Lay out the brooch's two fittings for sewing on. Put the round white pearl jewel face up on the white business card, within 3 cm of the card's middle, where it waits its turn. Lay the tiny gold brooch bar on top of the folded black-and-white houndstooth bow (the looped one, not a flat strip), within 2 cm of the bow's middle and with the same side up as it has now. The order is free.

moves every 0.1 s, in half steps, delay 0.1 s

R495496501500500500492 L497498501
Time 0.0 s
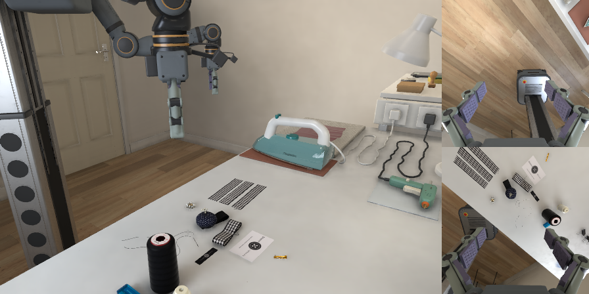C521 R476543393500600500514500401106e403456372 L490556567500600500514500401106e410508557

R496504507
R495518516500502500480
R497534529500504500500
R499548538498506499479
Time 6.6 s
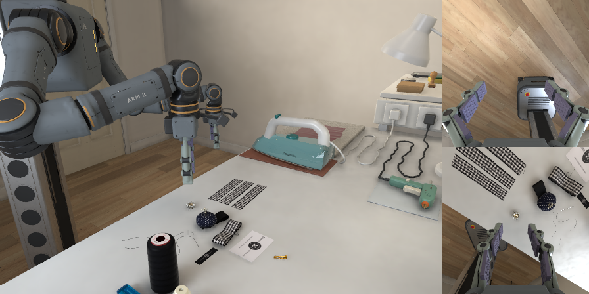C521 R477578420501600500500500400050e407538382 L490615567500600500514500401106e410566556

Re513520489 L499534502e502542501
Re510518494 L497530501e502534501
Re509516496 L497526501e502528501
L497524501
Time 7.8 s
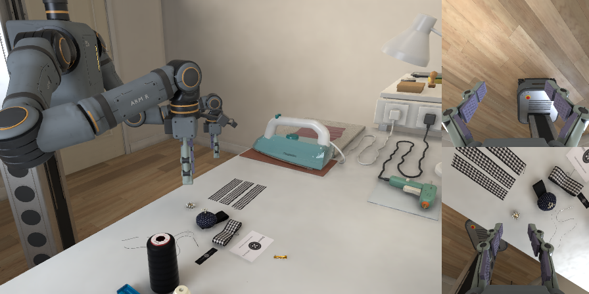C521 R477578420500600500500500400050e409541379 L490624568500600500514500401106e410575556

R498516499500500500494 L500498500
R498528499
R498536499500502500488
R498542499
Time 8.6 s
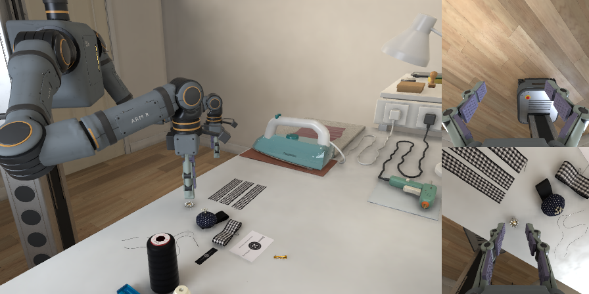C521 R478589420500600500499500400041e407548383 L490624567500600500514500401106e410575556

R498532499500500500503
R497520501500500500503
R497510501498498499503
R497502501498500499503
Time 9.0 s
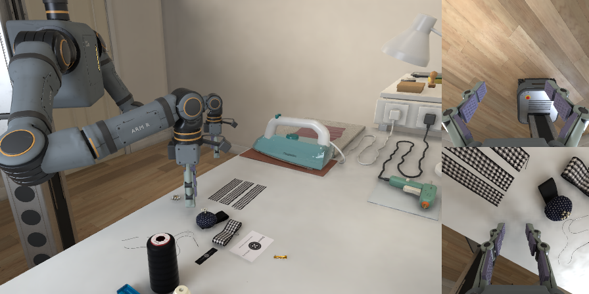C521 R478594420500600500500500400044e406552385 L490624567500600500514500401106e410575556

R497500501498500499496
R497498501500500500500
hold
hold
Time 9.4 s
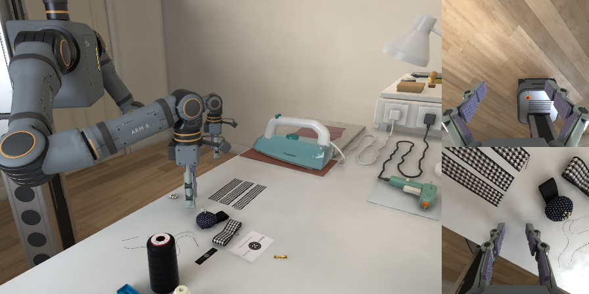C521 R478594420500600500500500400040e405553386 L490624567500600500514500401106e410575556

hold
R495490504
R491484508
R481478517
R472478525
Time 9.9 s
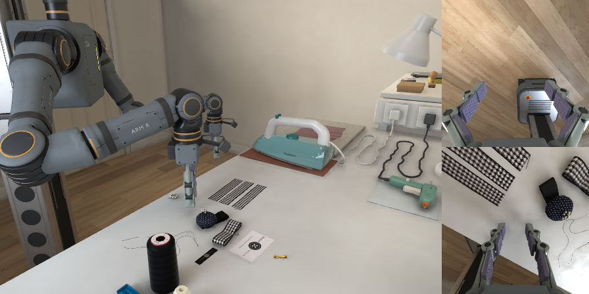C521 R477593420500600500500500400040e406553386 L490624567500600500514500401106e410575556

R462482534
R456488540
R455496541
R456504540
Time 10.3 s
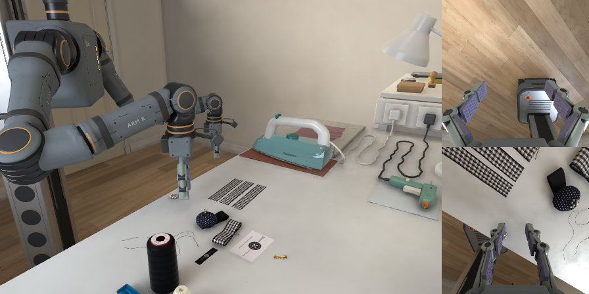C521 R473591425500600500500500400040e404551384 L490624567500600500514500401106e410575556

R463512532
R472516525
R480518519
R486516513
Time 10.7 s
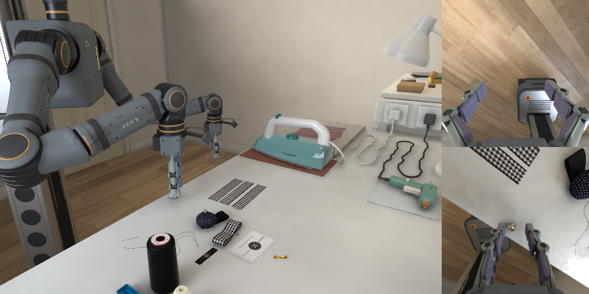C521 R467593431500600500500500400040e401556387 L490624567500600500514500401106e410575556

hold
hold
R497500501
hold
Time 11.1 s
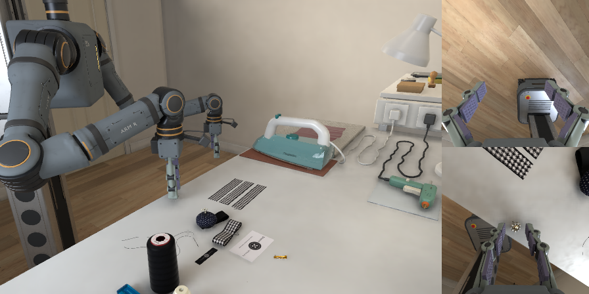C521 R466595432500600500500500400040e400558389 L490624567500600500514500401106e410575556

hold
hold
R497504501
R497508501
R496512500
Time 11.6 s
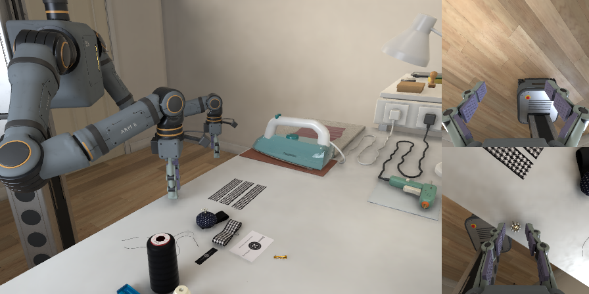C521 R466595432500600500500500400040e400558389 L490624567500600500514500401106e410575556

R497512501500500500494
R497508501
R497506501
hold
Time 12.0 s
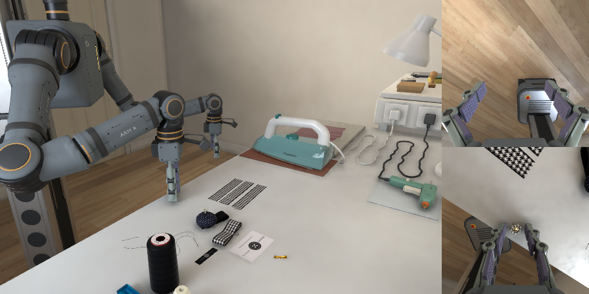C521 R465597432500600500500500400034e398560390 L490624567500600500514500401106e410575556

hold
R498500499500500500493
hold
R498500499
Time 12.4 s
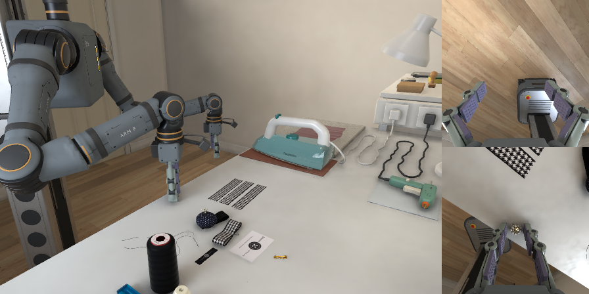C521 R465597432500600500500500400028e398560390 L490624567500600500514500401106e410575556

hold
R498500499500500500494
hold
hold
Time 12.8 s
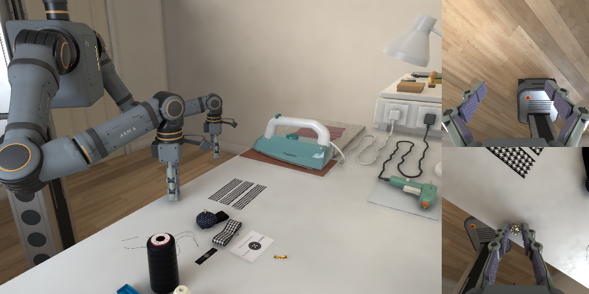C521 R465597432500600500500500400023e398560390 L490624567500600500514500401106e410575556

hold
R498500499500500500493
hold
hold
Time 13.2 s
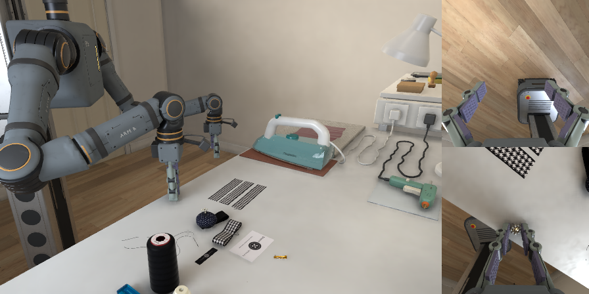C521 R465597432500600500500500400022e398560390 L490624567500600500514500401106e410575556

hold
R497490501
R498482499
R498470499
R499462497
R502456497
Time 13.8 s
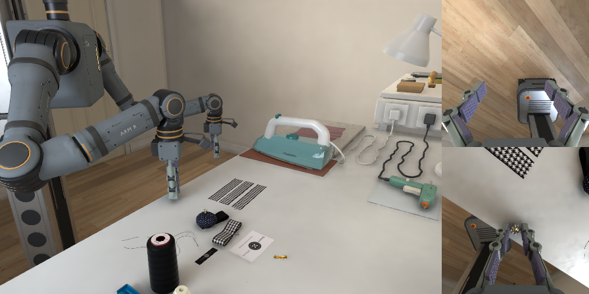C521 R465595432500600500500500400022e399558389 L490624567500600500514500401106e410575556

R506454494
R513452485
R521452475
R531452462
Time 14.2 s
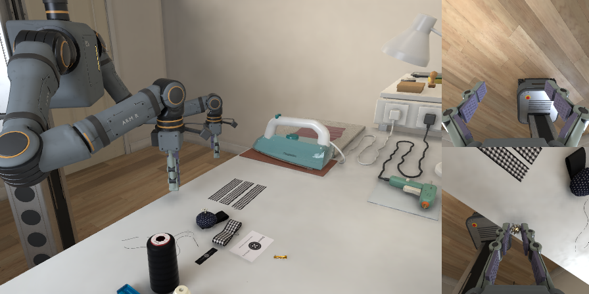C521 R467589431500600500500500400022e403552385 L490624567500600500514500401106e410575556

R540456454
R546464448
R548474445
R550482441
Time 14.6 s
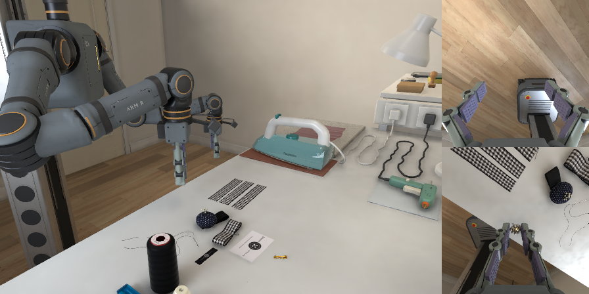C521 R473582424499600500500500400022e407543380 L490624567500600500514500401106e410575556

R554486439
R556488435
R557492433
R558494434
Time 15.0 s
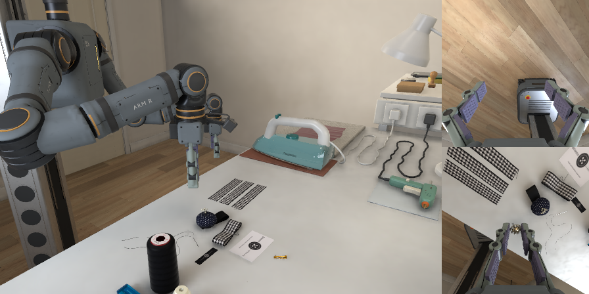C521 R483579413499600501500501400022e411543381 L490624567500600500514500401106e410575556

R558498432
R559500433
R558504432497500498500
R557506436
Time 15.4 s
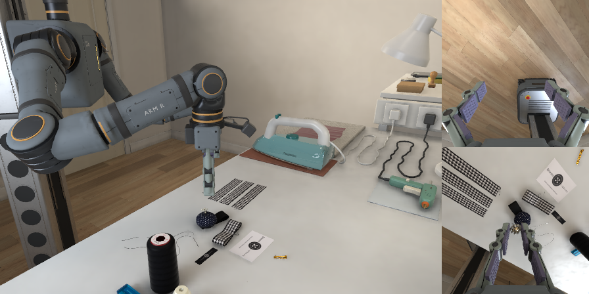C521 R491579403499600501500501400022e416546385 L490624567500600500514500401106e410575556

R555508437
R552510442
R549512447
R542516455
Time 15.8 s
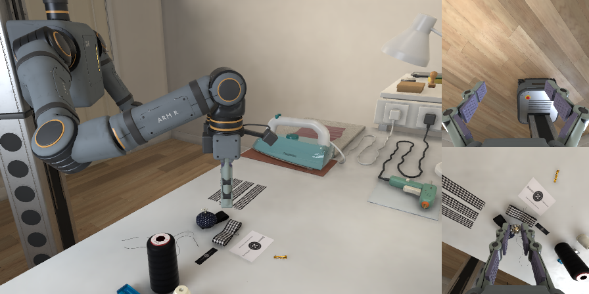C521 R500580393499600501500501400022e423548390 L490624567500600500514500401106e410575556

R539520460
R533524466
R529528470
R524532475
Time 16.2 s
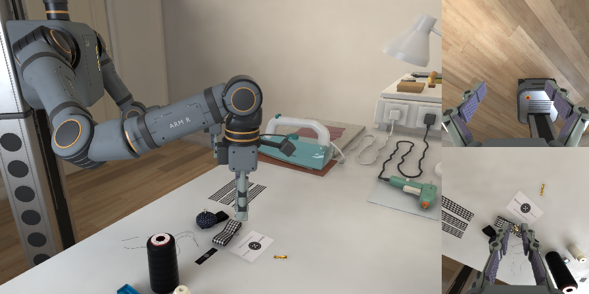C521 R507584386499600501500501400022e430549395 L490624567500600500514500401106e410575556

R519532479
R517528482
R512524486
R507516492
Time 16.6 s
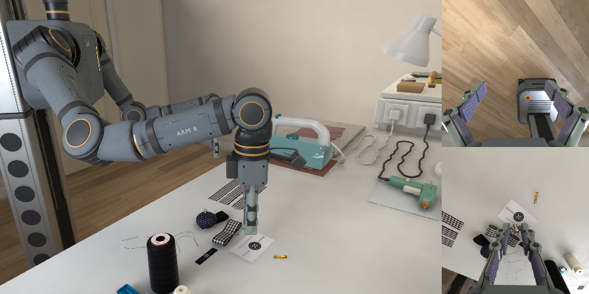C521 R511589382500600500500500400022e433549397 L490624567500600500514500401106e410575556

hold
hold
hold
hold
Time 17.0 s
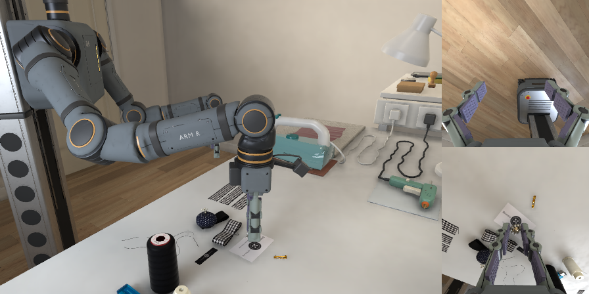C521 R512591380500600500500500400022e434549398 L490624567500600500514500401106e410575556

R499504502
R502514501
R502520501
R502522501
R501520503
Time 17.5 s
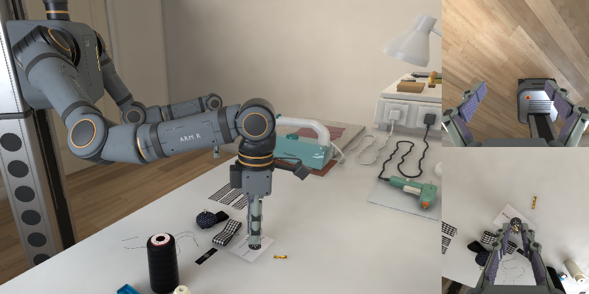C521 R512593380500600500500500400022e434549399 L490624567500600500514500401106e410575556

R499516502
R499512502
R499508502
hold
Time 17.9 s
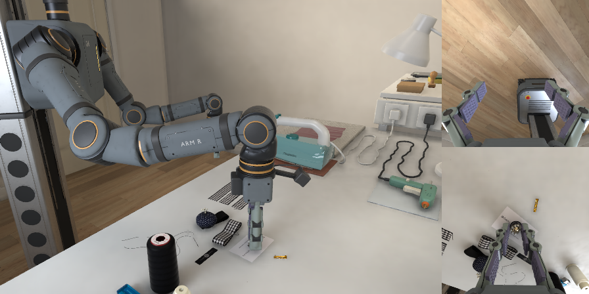C521 R513596380500600500500500400022e434550400 L490624567500600500514500401106e410575556

hold
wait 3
R496500502
hold
hold
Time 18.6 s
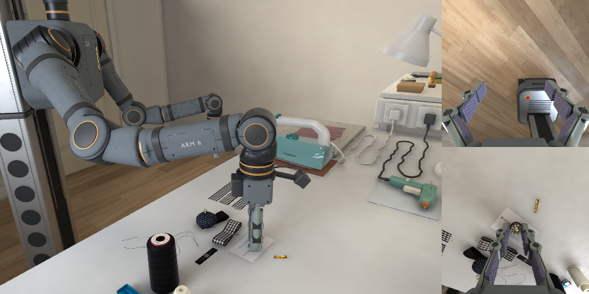C521 R513597381500600500500500400022e434550400 L490624567500600500514500401106e410575556

hold
R497500501500500500514
R497500501500500500504
R497500501500500500514
hold
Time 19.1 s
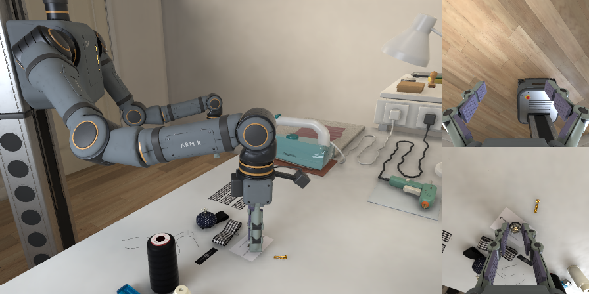C521 R513597381500600500500500400026e434550400 L490624567500600500514500401106e410575556

hold
hold
R499498502500500500497
hold
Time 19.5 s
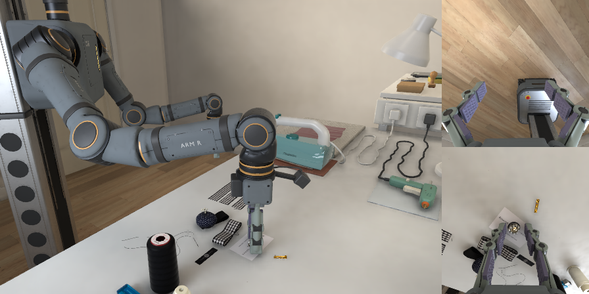C521 R513597381500600500500500400036e434550400 L490624567500600500514500401106e410575556

R496494502
R496486502500500500490
R497474501500500500504
R497462501500500500510
